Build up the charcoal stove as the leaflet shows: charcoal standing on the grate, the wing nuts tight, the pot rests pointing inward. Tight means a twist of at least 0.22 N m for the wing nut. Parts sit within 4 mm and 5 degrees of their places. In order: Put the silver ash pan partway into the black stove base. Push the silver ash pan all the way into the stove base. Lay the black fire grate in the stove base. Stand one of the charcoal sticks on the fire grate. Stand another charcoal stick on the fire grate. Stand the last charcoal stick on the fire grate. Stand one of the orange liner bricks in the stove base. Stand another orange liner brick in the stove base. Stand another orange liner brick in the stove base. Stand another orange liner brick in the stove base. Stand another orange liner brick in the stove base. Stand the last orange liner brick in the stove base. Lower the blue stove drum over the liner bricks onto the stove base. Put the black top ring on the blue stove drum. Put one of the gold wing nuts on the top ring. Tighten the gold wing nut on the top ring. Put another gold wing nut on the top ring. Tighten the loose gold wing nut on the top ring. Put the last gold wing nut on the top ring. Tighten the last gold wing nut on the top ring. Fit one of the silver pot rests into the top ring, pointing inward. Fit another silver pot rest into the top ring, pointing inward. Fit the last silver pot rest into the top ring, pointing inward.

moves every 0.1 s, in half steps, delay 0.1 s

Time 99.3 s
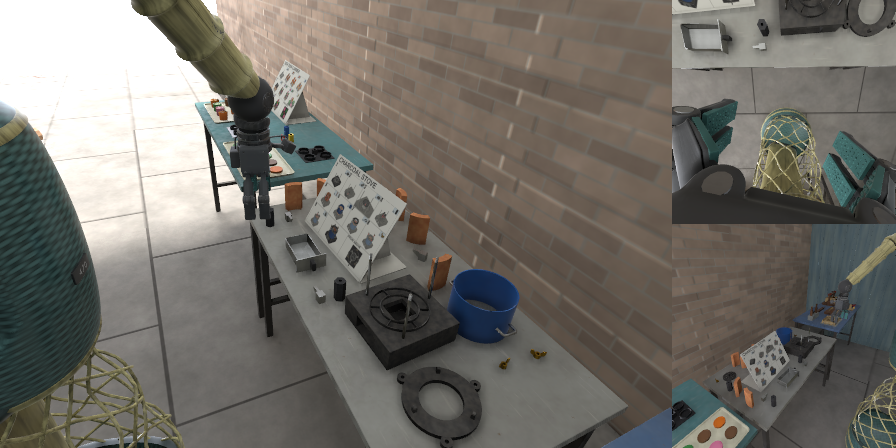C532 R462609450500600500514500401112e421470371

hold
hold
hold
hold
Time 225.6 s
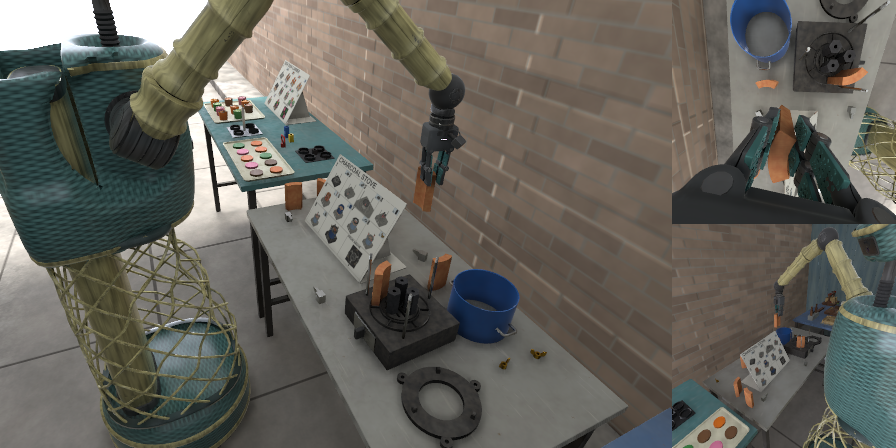C532 R570619505500600501403501475023e480487475

R498534378500496500500e505514422
R496532380500496500500e503516422
R494532390500494500500
R495534408
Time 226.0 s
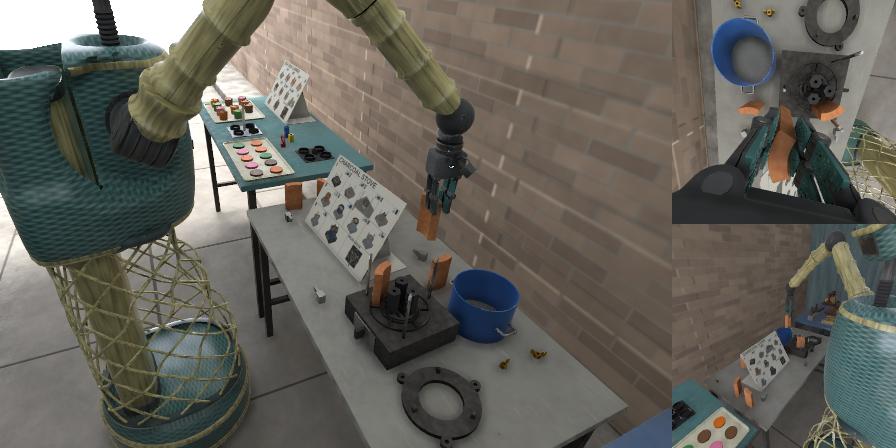C532 R570626482500600500404500472023e481489462

R497544440
R498550470498498500500
R498540488
R498522496500500500500
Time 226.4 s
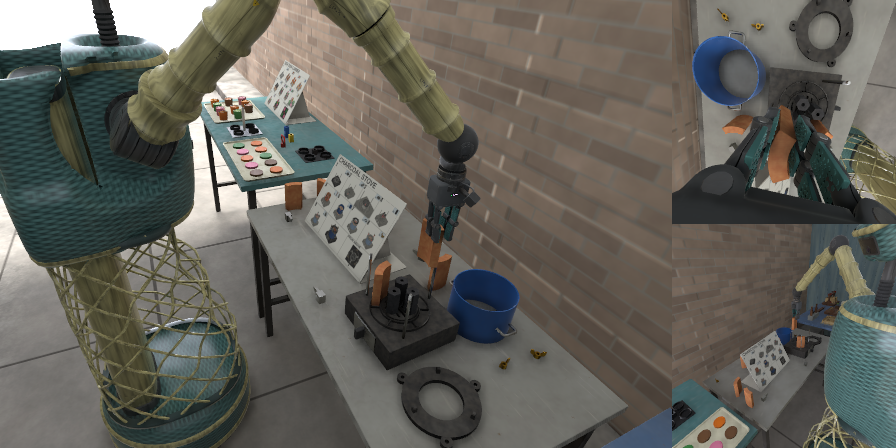C532 R569636467500600500405500470023e484494454

R498508500
hold
hold
R500496506
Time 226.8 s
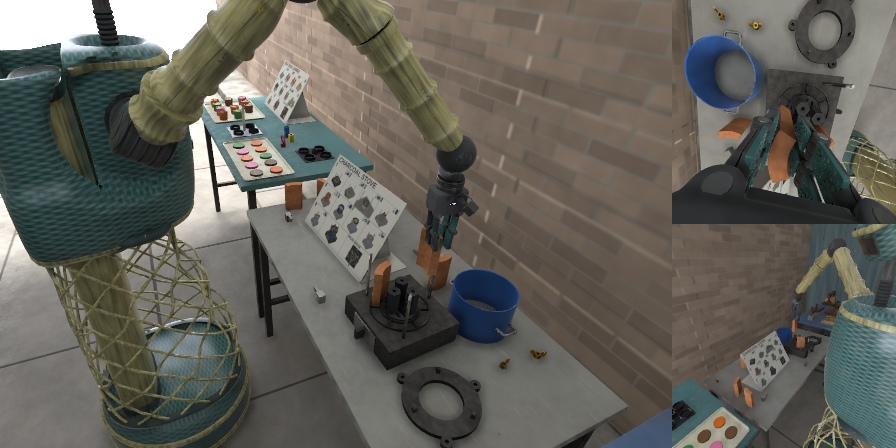C532 R569640466500600500405500470023e486496454

hold
R498496502
hold
hold
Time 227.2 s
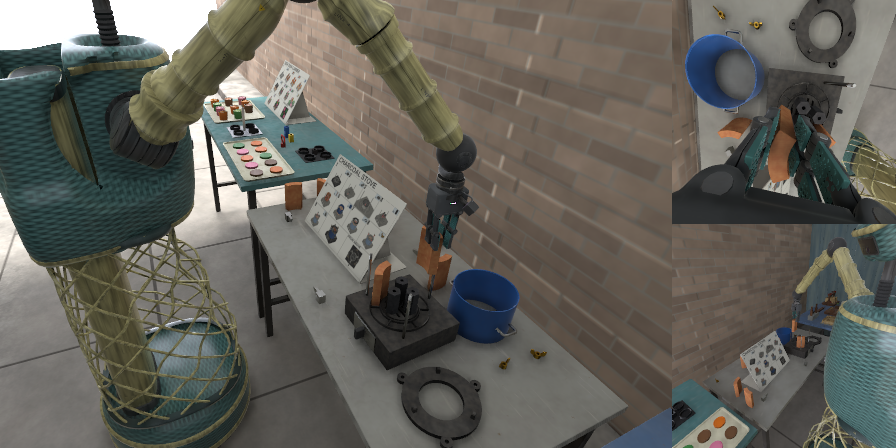C532 R569640467500600500405500470023e486496454

hold
hold
hold
R496496502
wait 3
R498512504500496500500e506510492
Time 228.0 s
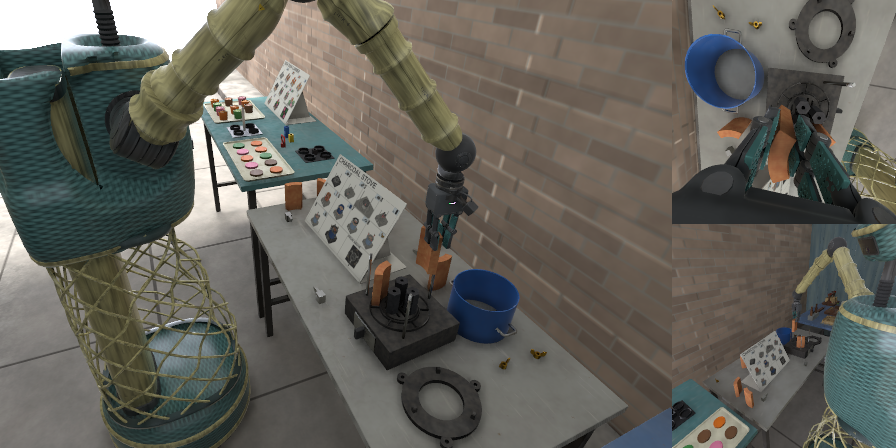C532 R569640467500600500405500470023e486496454

R496530504500494500500
R496550502
R498562502
R498570502
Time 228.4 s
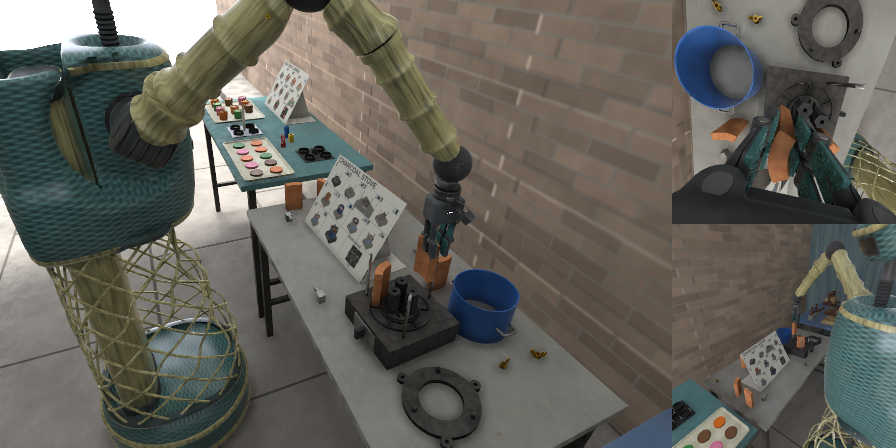C532 R569650468500600500405500467023e491502455

R498570502e536544501
R498558500e530540496
R498546498e522532498
R498528500e516522500
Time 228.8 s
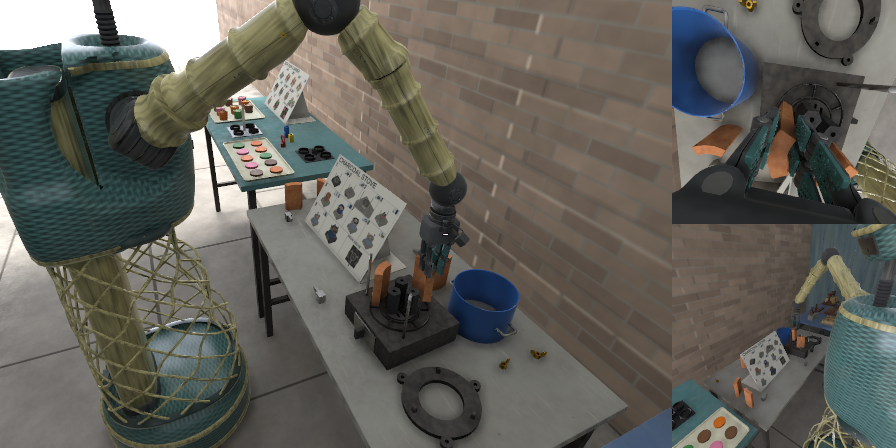C532 R569663467500600500405500467023e496509455

R498514502e508512500
R498504502e504506498
R498500502
hold
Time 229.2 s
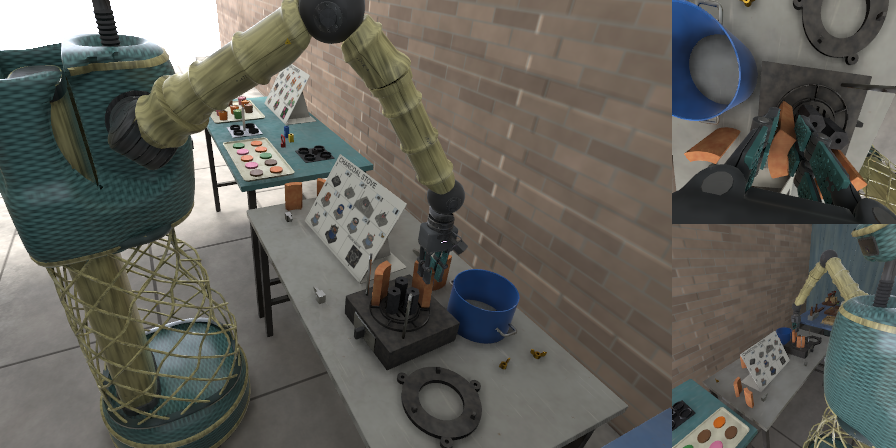C532 R569667467500600500405500467023e499512456

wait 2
R498504500500498500500
R500514500
R500516502
R498514502500500500500
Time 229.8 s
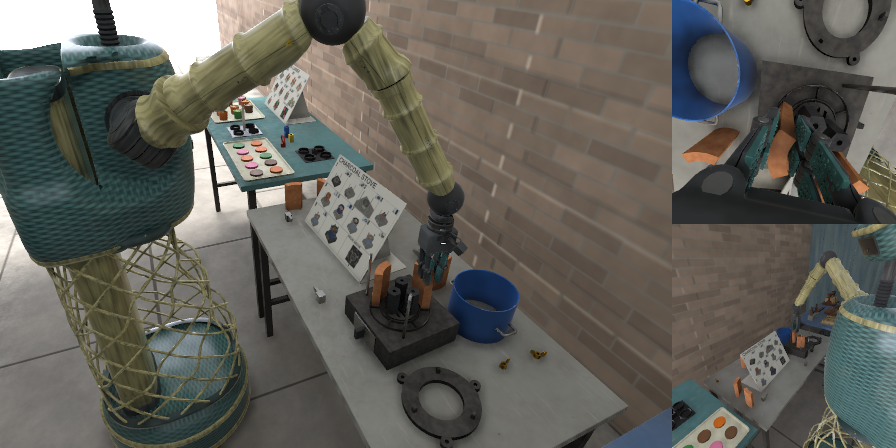C532 R569668467499600500406499466023e500513456

R498518502
R496522502
R496522502
R496524502
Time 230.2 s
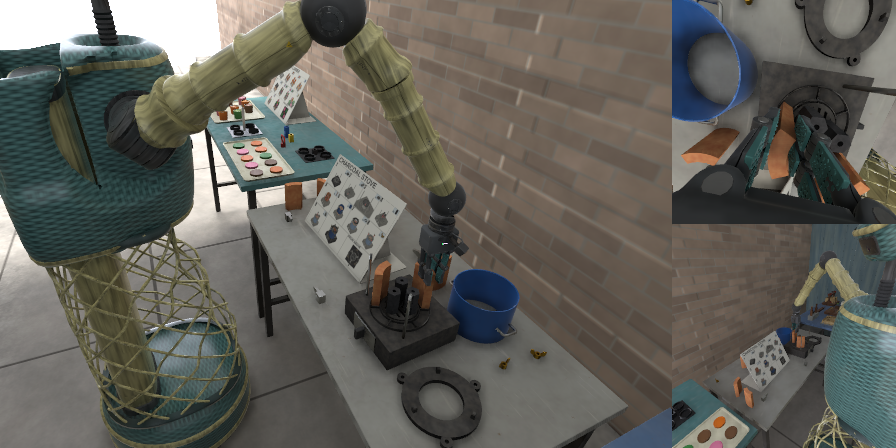C532 R569668467499600499406499466023e500514456

hold
hold
hold
R494514502
R494506502
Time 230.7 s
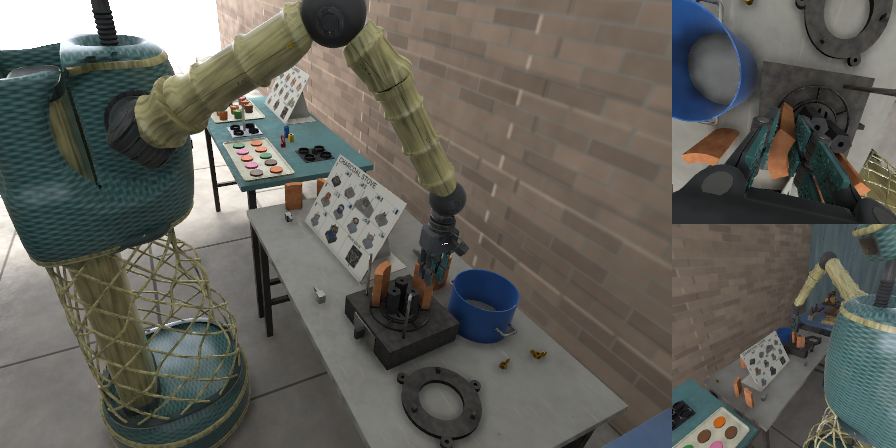C532 R569669467499600499406499466023e500514456

R496492496
R496482492
hold
R498494500
